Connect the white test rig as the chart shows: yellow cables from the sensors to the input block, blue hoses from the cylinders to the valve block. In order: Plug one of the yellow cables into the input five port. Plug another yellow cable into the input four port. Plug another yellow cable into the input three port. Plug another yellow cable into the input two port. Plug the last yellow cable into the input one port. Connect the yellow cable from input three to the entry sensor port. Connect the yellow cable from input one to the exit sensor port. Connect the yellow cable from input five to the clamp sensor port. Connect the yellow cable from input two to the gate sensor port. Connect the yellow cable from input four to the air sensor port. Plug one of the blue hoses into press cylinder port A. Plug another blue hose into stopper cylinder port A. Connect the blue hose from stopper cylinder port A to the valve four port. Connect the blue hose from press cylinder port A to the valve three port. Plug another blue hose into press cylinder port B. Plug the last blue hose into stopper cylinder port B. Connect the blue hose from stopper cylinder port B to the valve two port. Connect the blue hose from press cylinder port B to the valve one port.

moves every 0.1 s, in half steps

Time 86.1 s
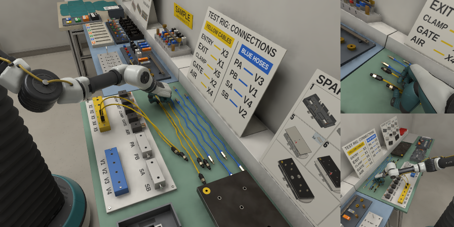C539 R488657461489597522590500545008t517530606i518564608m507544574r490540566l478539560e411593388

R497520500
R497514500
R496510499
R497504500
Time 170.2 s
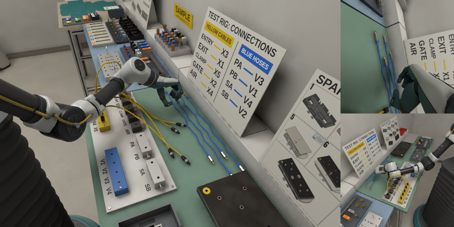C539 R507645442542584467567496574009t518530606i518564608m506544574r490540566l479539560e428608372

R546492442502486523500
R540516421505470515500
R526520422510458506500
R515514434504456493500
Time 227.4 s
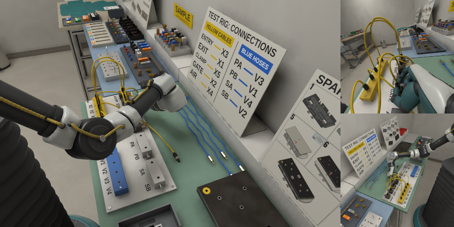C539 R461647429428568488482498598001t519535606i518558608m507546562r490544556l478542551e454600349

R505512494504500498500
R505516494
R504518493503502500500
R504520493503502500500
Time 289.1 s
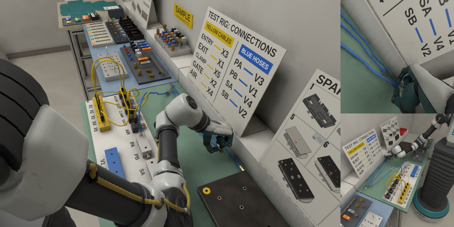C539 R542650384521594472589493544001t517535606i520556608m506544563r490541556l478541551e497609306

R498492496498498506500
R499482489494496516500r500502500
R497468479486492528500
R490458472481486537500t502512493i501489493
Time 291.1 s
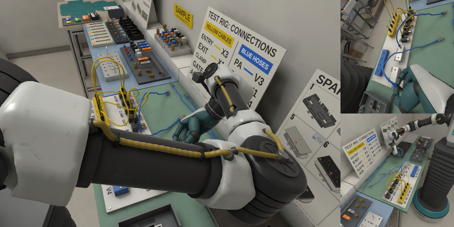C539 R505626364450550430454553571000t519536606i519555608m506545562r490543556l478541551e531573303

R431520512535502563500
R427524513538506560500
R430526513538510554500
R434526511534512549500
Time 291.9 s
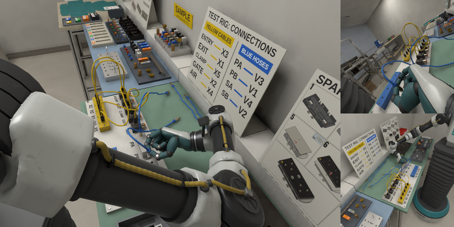C539 R484637369420537452447496585000t519536606i519555608m506545562r490543556l478541551e521590301

R497520500
R497508500
hold
hold
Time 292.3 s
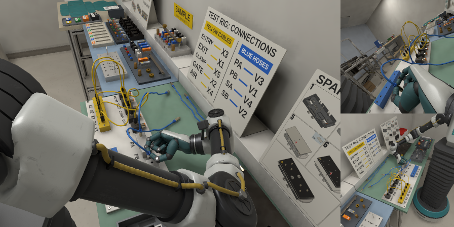C539 R484639369420537453447496585000t519536606i519555608m506545562r490543556l478541551e519592302

hold
hold
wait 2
R494504498498498509500
R490510496495496517500
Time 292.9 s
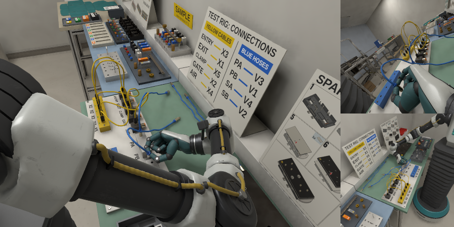C539 R484640369420536452447495585000t519536606i519555608m506545562r490543556l478541551e519592302

R490512496497496516500
R493510499
R497508500
R497508500
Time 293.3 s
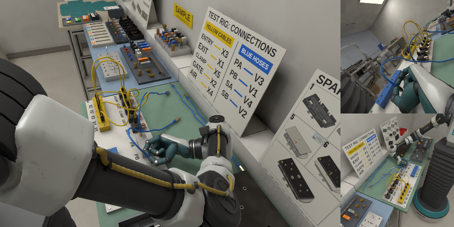C539 R483642369419530450446493584000t519536606i519555608m506545562r490543556l478541551e515596305

R498506499
R498506499
R502504501t501520486i504481485
R503502503
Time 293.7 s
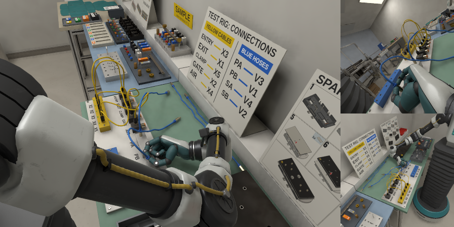C539 R483644369419530450446493584000t519536606i519555608m506545562r490543556l478541551e513596306

R506500502
R509502505498500499500
R510502506
R512504508
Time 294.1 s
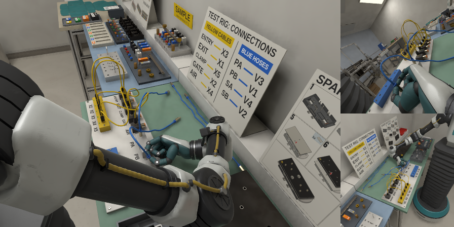C539 R484644369419529450446493584000t520536606i519555608m506545562r490543556l478541551e513597308

R513504506
R512506505
hold
hold
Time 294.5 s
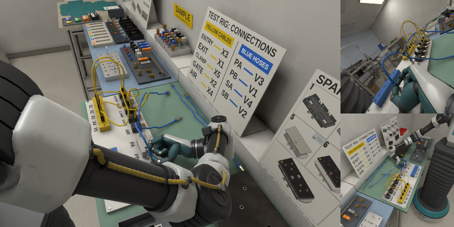C539 R485644370419529450446493584000t522536606i519556608m506545562r490543556l478541551e512597310

R506504500
hold
hold
R491496492
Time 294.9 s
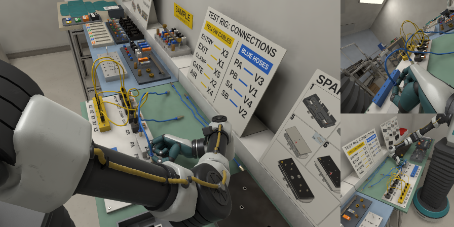C539 R485644370419530450446493584000t521536606i519556608m506545562r490543556l478541551e512596310

R481490486t497521486i504480484
R482484487
R490482494t498519487i504481486r500500499
R496484499t499514491i503485489m500501499l500501499
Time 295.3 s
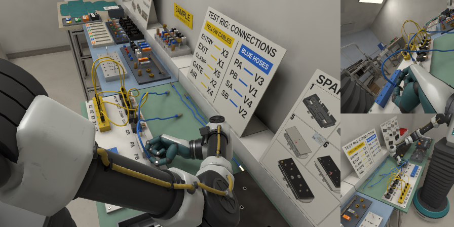C539 R483642368419530450446493584000t518536606i519556608m506545562r490543556l478541551e515596305

R496490499t499510495i502488492r500501498
Rt499508496i502490493r500501499
hold
Rm500500501r500500501l500500501
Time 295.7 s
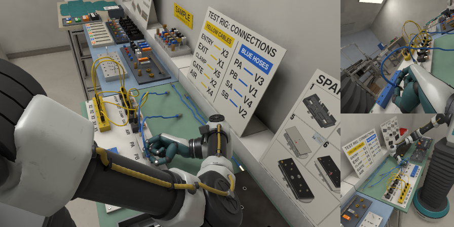C539 R483641368419530450446493584000t516535606i519556608m506546561r490544555l478542550e515595305

hold
hold
R497496500
hold
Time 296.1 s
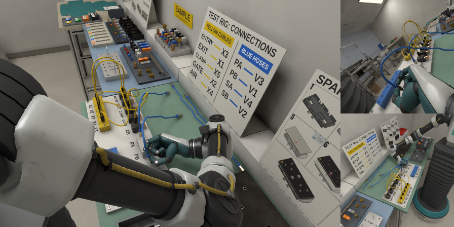C539 R483641368419530450446493584000t516535606i519556608m506546562r490544556l478542551e515595305

R497496500
R497496500
hold
Rt502509496
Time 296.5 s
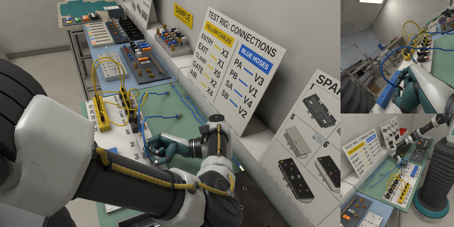C539 R483641369419530450446493584000t516535606i519556608m506546562r490544556l478542551e515595305

hold
hold
hold
hold
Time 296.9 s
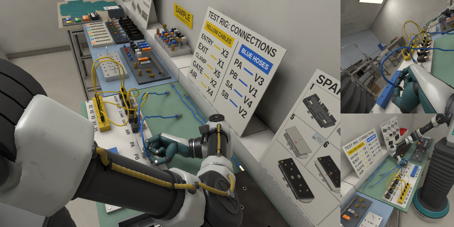C539 R483641369419530450446493584000t517535606i519556608m506546562r490544556l478542551e515595305

hold
R498498499497504495500
R498498499491508489500
R500498497488510484500
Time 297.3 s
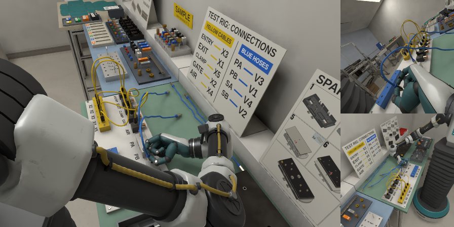C539 R483641369418531451448497585001t517535606i519556608m506546562r490544556l478542551e516594303

R500498497489510485500
R498500499492506491500
R500502500
R497504500
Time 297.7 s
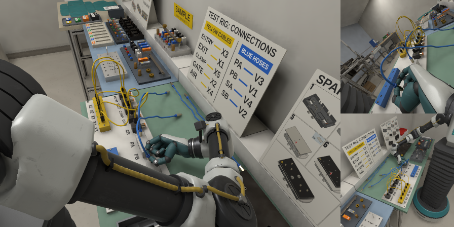C539 R483642368419534453452506587001t517535606i519556608m506546562r490544556l478542551e519592300

R497506500
R497504500
R500504500
R500502500t502511495i502488491m500499500r500499500
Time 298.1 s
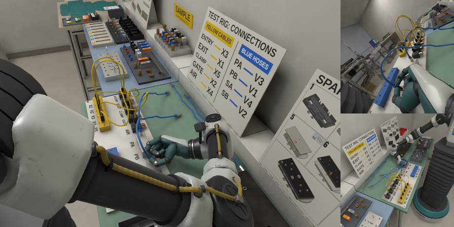C539 R483643369419534453452506587001t517535606i519556608m506546562r490544556l478542551e518593301

R502502501t503513493i503486489
R503500503t503515492i503484488
R505500504
R505502504t502517490i504482486
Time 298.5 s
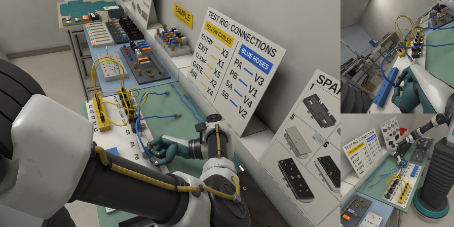C539 R484644369419534453451505587000t518535606i519556608m506545562r490543556l478542551e517594302

R506502505t503520489i505481485
R507502504t502521488i504480484
R507502504i505480483
hold
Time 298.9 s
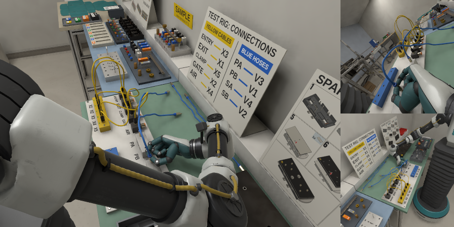C539 R484644370419533452451505587000t519536606i519556608m506545562r490543556l478542551e517594303

hold
hold
R504502501501502498500
R506504500503502500500t502522485i506478481
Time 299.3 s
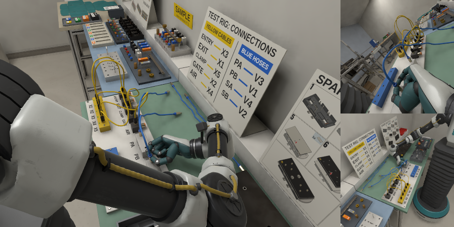C539 R484644370418533453451505587000t519536606i519556608m506545562r490543556l478542551e516594303

R506506500504502501500t502523484i506477480
R504510498504500501500
R504512498504500501500
R504514498504500501500
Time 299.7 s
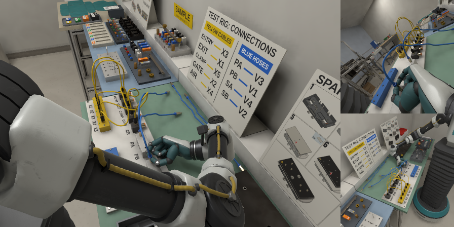C539 R484645370418533454452501587000t520536606i519556608m506545562r490543556l478542551e516595303

R505516497504500501500
R505518497
R507518495503502500500t500523483i505477482
R507518495
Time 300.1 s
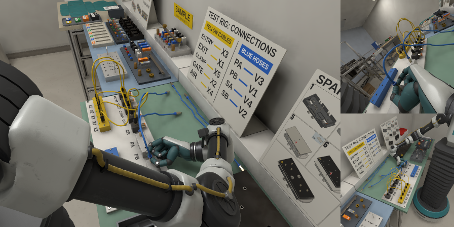C539 R484646370417534455451497587000t522537605i519556608m506545562r490543556l478542551e515596304

R507518495500502500500
hold
hold
R504510495498500499500
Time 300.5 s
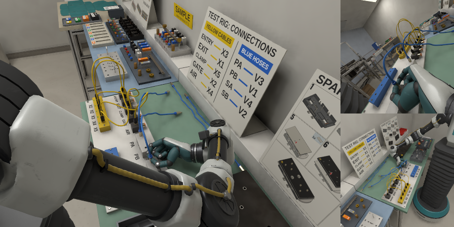C539 R485647370417534456452496587000t523537605i519556608m506545562r490543556l478542551e514596305

hold
hold
hold
R507512498
R510514498
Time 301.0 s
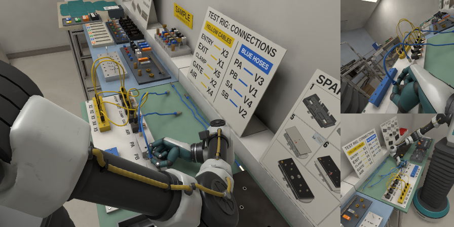C539 R485647370417534456451496587000t523537605i519556609m506545562r490543556l478542551e514596305

R511516499
R513516498498502499500
hold
hold
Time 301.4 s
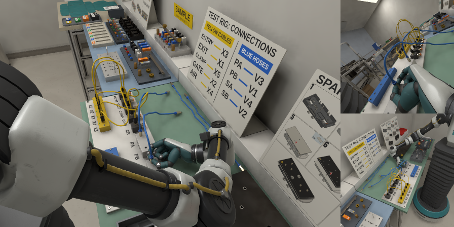C539 R485648370417533456452495587000t523537605i519557609m506545562r490543556l478542551e514596306

R510510501498500499500
hold
hold
hold
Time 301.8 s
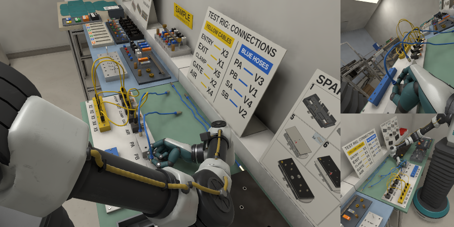C539 R485648370417533456451495587000t523537605i519557609m506545562r490543556l478542551e513597307

hold
hold
hold
hold
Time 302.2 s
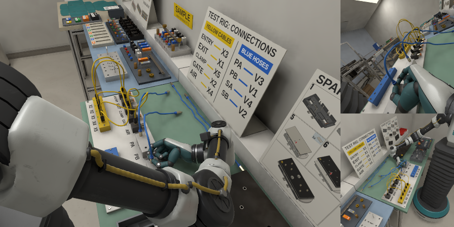C539 R485648370417533456451495587000t523537605i519557609m506545562r490543556l478542551e513597307

hold
hold
hold
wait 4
R506504500t499520486i504478482
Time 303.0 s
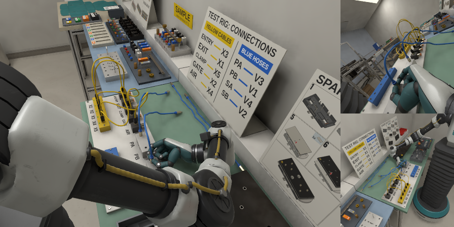C539 R485648370417533456451495587000t523537605i519557609m506545562r490543556l478542551e513597307

R503500500t499510494i502489493
R499496502t500499500i500500501
R496492502t500497500i499502500
R496490502t500496500i498504500
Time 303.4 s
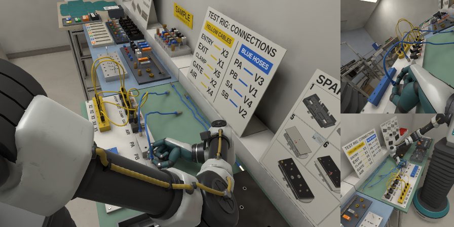C539 R486648370417533456452496587002t523535606i520558610m506545562r490543556l478542551e514596305

R502490504t498493500i499508498m500499504r500499502l500499501
R519480514t496494500i498507498m500498507r500499504l501498505
R541468520501502498500t496498501i499503499m500498507l501497505
R562450514505508497500m500500506r500498506l501499504
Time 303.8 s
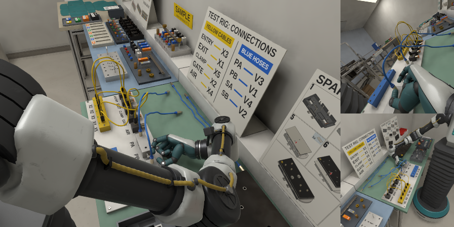C539 R489644372417534456452496588010t519528606i518565608m506543569r490542560l478540555e515594308

R570434505512514495500i500499500m500501505r500499505l500500503
R552414511514512499500t499501500r500499505l500500503
R527398524514506505500r500500502l500500502
R518388534509496502500r500500502
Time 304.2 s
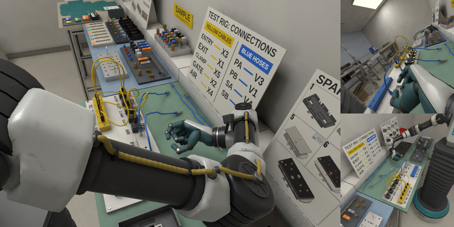C539 R500630376414538465458489590009t518530607i518565608m506544574r490540565l478540558e525583304

R522386535501490496500l501500501
R532386533494486489500
R536390526491488486500
R536400523492492491500
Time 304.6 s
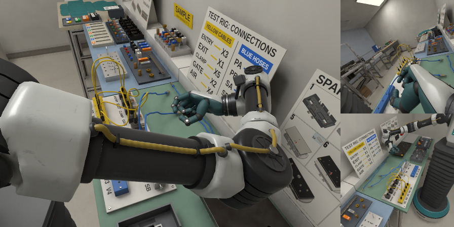C539 R506609382419542458451493587009t518530607i518565608m506544574r490540566l479540559e530573309

R531412519493496499500m500500501
R528434514492500509500
R526452510490504515500
R516474506492504512500
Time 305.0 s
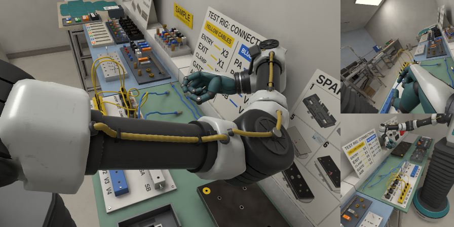C539 R512595385418537455451496587009t518530607i518565608m506544574r490541566l479540559e530569315

hold
R497496497499502502500
hold
hold
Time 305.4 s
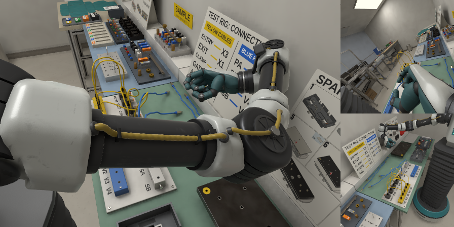C539 R513594385417534456452496588009t518530607i518565608m506544574r490541566l479540559e530569315

hold
hold
hold
R497498497
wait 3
B501501499
B504505496
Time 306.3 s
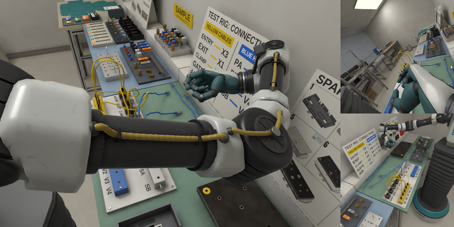C539 R513594385417534456452496588009t518530607i518565608m506544574r490541566l479540559e530569315

B508510491
B513515485
B518521480
B523526477
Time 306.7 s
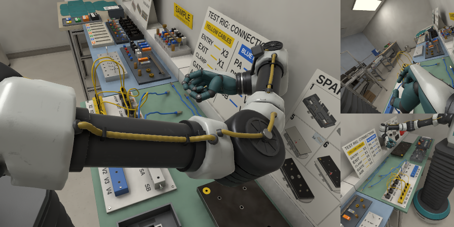C539 R511594385415534459456496590009t518530607i518565608m506544574r490541566l479540559e525569315

B527531472
B531534468
B535539463
B538542460
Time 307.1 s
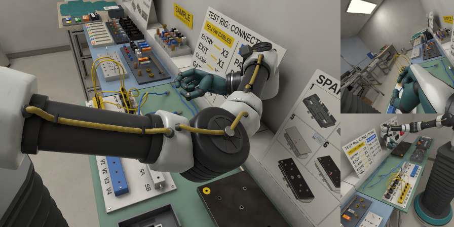C539 R505594388412534467464496593009t518530607i518565608m506544574r490541566l479540559e513569317

B541546457
B544548454
B546550452
B549553449
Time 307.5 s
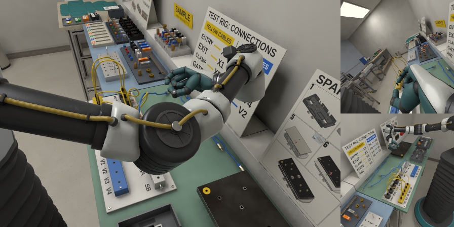C539 R497594392408534479477496597009t518530607i518565608m506544574r490541566l479540559e495569320

B549554449
B551556447
B551556447
B553556446
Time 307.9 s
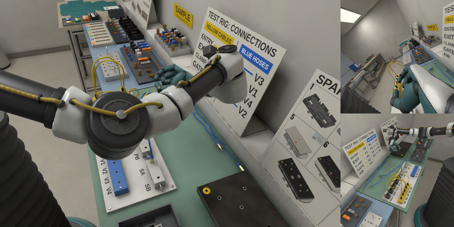C539 R488594398406534493492496600009t518530607i518565608m506544574r490541566l479540559e475569328

R499498502 B552555447
B551555448
B549553449
B546551452
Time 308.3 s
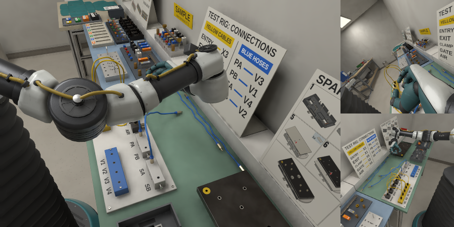C539 R481594406406534508507496600009t518530607i518565608m506544574r490541566l479540559e458569338

B544549454
B542546456
B539542459
B535539463
